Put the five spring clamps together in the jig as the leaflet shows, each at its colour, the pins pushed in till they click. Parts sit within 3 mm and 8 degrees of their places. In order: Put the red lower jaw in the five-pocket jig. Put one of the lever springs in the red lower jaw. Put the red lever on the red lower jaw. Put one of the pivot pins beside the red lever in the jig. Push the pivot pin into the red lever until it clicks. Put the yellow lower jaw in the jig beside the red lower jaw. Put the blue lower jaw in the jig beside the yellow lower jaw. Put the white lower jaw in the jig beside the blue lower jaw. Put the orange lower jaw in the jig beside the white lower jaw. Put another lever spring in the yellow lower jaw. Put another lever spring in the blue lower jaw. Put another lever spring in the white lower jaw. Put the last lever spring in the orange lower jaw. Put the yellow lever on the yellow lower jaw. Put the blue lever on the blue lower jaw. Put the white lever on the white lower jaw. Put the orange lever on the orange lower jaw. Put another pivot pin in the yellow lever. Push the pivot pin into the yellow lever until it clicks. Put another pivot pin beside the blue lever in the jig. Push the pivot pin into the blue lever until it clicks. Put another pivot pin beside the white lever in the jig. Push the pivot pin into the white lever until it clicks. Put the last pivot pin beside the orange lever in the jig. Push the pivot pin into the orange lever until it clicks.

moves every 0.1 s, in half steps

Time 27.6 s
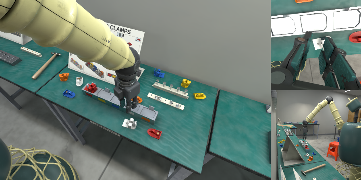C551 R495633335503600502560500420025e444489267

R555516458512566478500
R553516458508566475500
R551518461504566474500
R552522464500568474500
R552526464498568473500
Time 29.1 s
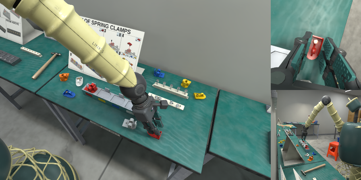C551 R520645316538590482457500410025e421501322

hold
R498510500
R496520501
R498524502
R498522500
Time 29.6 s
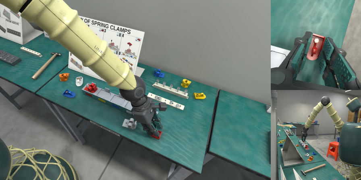C551 R520649317538590482457500410025e422503323

R498518498
R498514500
R500508500
hold
hold
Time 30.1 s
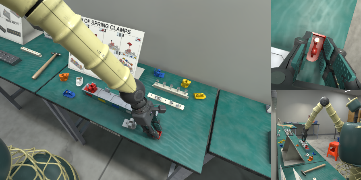C551 R520652316538590482457500410025e424504325

R500500502502500500475
R500500502
hold
hold
hold
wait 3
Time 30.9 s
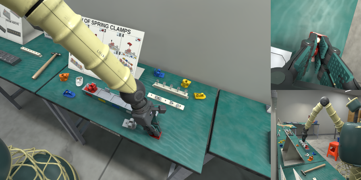C551 R520652317538591482457500410008e425504324

R500484500
R502468500500498502500
R510462500504486511500
R523468497508472524500e568454377
R533480497511462534500e593466361
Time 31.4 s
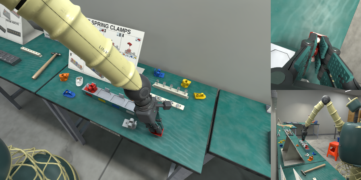C551 R523645316532594488467500406008e430497309

R535488499510458538500e599488370
R538490504508456542500e600510392
R542490505503450547500e608532404
R546494505498446548500e614552421
R548498503494446550500e611570451
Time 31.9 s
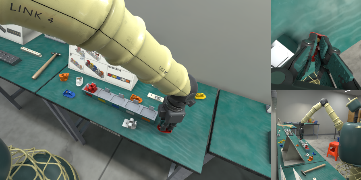C551 R533642317493600498512499401008e458501281

R546500505490448549500
R545500509485448546500
R543502509479446545500
R541506510473446542500
R539510512468446539500
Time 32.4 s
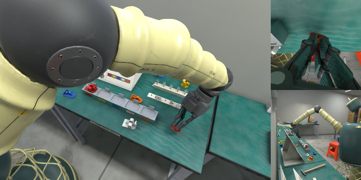C551 R546642319458586470559500419008e481526287

R537512512464446537500
R534516513461446532500
R532518513459444528500
R528522515458448522500
R522524514461456516500
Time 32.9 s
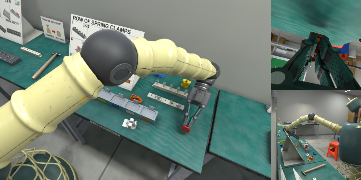C551 R556646321464555424590500457008e486555313

R515524510472468510500
R507516505485482504500
R502508500
R498502500500498500500
R498502502
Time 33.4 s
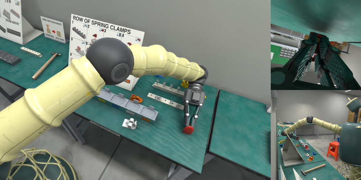C551 R558649322474542413596500471008e484563321

hold
hold
hold
R500504500
R500510500
R498512500502500500500
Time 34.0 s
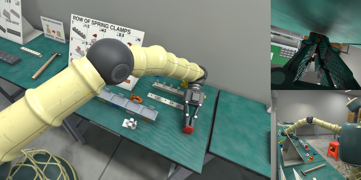C551 R558651323474542413596500471008e484564321

R498508500502500498540
R498502500500500498540
R498502500500500500540
R500498500500500500523
hold
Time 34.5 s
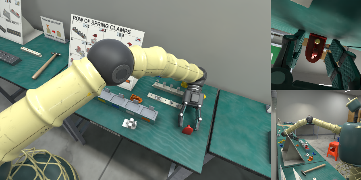C551 R558652322474543413596500471052e484564321

hold
R498500500504500501500
R499496496515500496500
R499490492528500490500
R498488490540500488500
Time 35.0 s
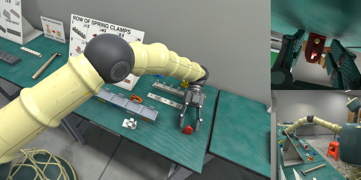C551 R558651321476553419596500471052e484557317

R496490489549500485500
R496494487555500484500
R496496487559500483500
R494500487562500481500e500408358
R494500485564500482500
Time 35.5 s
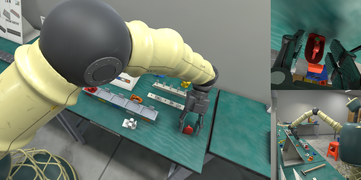C551 R557651318488589456596500472052e483530288

R495500481566500482500
R495500481566500482500
R495500481564502482500
R495502481559502483500
R495504483555500484500
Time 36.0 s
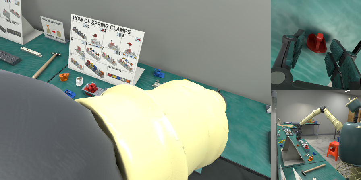C551 R556651313504599513596500471052e483520242

R494504485551498486500
R496504485545500487500
R496506487536500489500
R497504493521500493500
hold
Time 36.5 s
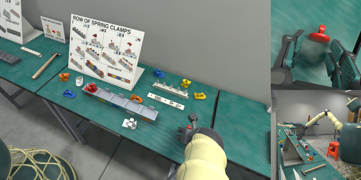C551 R555652310515587548596500471052e483531209

hold
hold
hold
hold
R502502500
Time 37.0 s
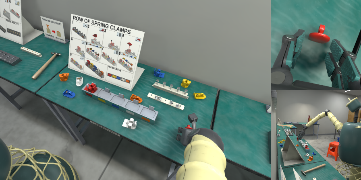C551 R555652310515587548596500471052e483532208

R499500504500498500475
hold
hold
hold
R500498502
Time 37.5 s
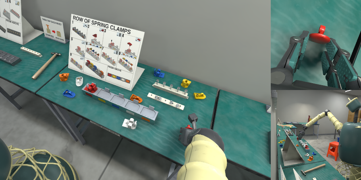C551 R555652311514587548596500472035e483532208

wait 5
R498498502
hold
hold
R498498500
hold
R498496500
R498482500
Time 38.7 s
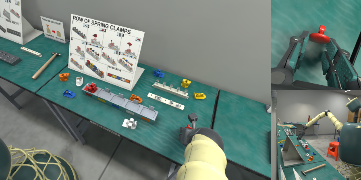C551 R555652311514587548596500472035e483532208

R495466503498502502500
R482450511493508503500
R464442523487514504500e458418562
R442436535478524509500e448404589
R424436547472532512500e444408599
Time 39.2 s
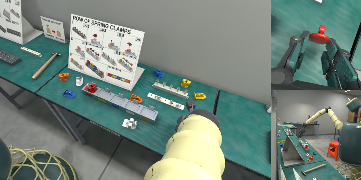C551 R548639315515591538592501461035e474515220

R413442553467536515500e451426596
R408450556467540519500e456442598
R408458556468544525500e454448614
R404464558469546530500e453458620
R397464563471546532500e462472613
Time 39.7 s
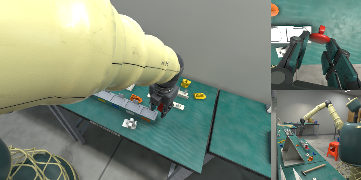C551 R523626330505600505570500428035e460498250

R397470565472548536500e474488601
R401478565478548539500e488502587
R401484565481548542500e501510569
R397488561483548544500e512516552
R396494559487548545500e519522535
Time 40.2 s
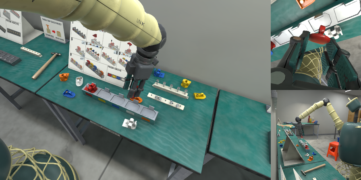C551 R494620347469594489531499405035e455497273

R396500559493548545500
R396502557497550546500
R396506555501550547500
R397514553505550547500
R399524551509550546500
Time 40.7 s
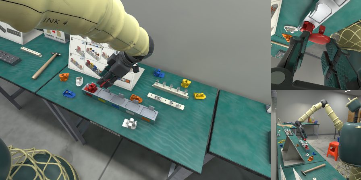C551 R465621363432573509486499401035e462503274

R401530547514548543500
R417530538513540534500
R443524526510528524500
R469518515508516513500
R487512506505508505500
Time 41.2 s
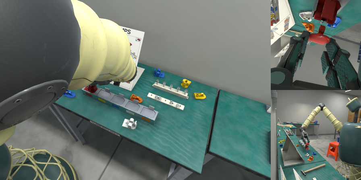C551 R446629371422551537457500410035e476514267

R494506501502504502500
hold
hold
hold
R500502500
R500504502502500500500
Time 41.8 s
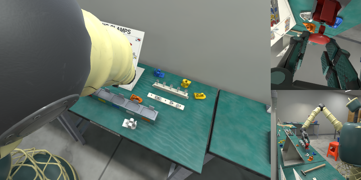C551 R446630371422550539455500411035e477515266

R500508502
R500512500
R500512500
R500512500
R500512500
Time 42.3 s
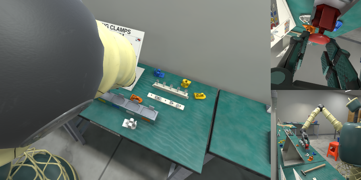C551 R446633372422549539455501411035e479517267

R500510500
R500510500
R498508500
hold
hold
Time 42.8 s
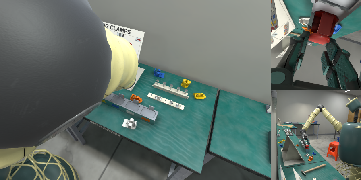C551 R446635372422550539455501411035e480518268

R498502500500498502515
R498502500500498502511
hold
hold
hold
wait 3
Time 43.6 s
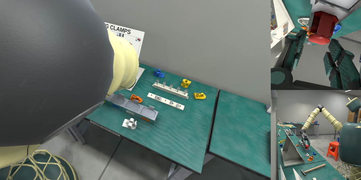C551 R446635371422549539456500410047e480519268

R500482500
R502464500500500500482
R510448500
R526440500
R559438499
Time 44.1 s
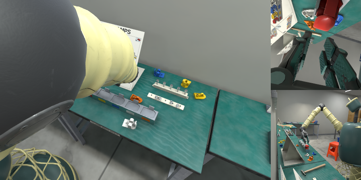C551 R449625371422549539456500410029e476513264

R591442500
R609456499
R614472498500502500500
R618484498502506502500
R620490499502510502500
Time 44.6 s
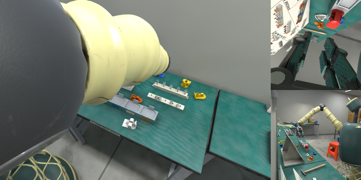C551 R478614371422548540454501411028e478515261

R620502495501518504500
R619510492503524505500
R620512495505530505500
R622514497505536507500
R620516497507540507500
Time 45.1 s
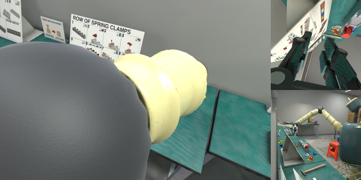C551 R512615369432543559434500424028e487526256

R621520493507544507500
R619524490509546505500
R615528492509548505500
R612530493511552506500
R610536495512552504500
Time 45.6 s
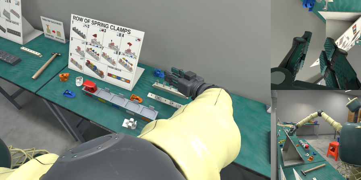C551 R544622367461534586409500458028e495538245

R604546494512552502500
R596554497510550502500
R565552496508536501500
R535544495504522501500
R512528498502512498500
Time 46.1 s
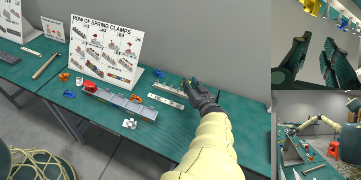C551 R565634366493526596400500492028e502552237

R500514500
R498506502500502500500
hold
hold
hold
